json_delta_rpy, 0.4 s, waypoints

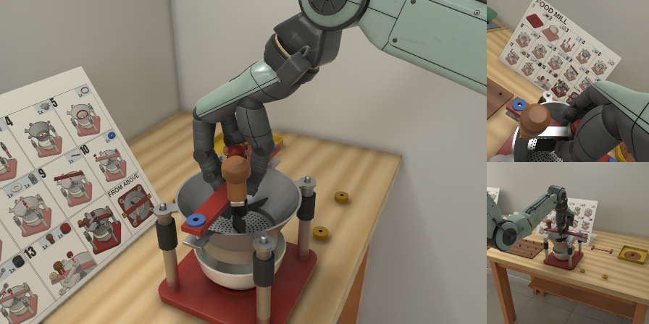R 692 80 183, -5 5 -100, 98 17 -4, 20, tips 19 32 149, 31 72 150, 9 72 149, -14 52 67. Base. Camera 387 444 482, 54 -68 -50, -79 -61 -2

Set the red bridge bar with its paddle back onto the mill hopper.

{"arm": {"position": {"x": -0.3, "y": 0.2, "z": -2.3}, "rotation": {"roll": 1.1, "pitch": 0.9, "yaw": 0.0}, "grip": 0.05, "thumb": {"thumb_x": 0.2, "thumb_y": 22.4, "thumb_z": -6.2}, "index": {"index_x": -1.5, "index_y": -9.6, "index_z": -3.1}, "middle": {"middle_x": -1.1, "middle_y": -11.5, "middle_z": -5.4}, "ring": {"ring_x": 0.0, "ring_y": 0.0, "ring_z": -0.1}}, "base": {"forward": 0.1, "left": 0.0, "turn_left": 0.0}}
